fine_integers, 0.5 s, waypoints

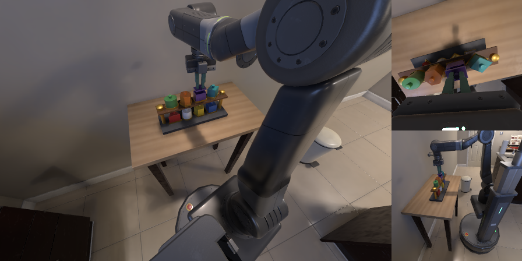R 184 465 1015, 1 0 -100, 91 -42 1, 12. Base. Head 54 52. Camera -127 63 1348, 35 49 -79, 81 -58 0
18353,46463,101499,26427,16889,110,1227,0,0,0,9505,9148

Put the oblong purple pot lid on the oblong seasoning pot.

18317,46503,100404,26534,16958,186,28,-1,0,6,9503,9147
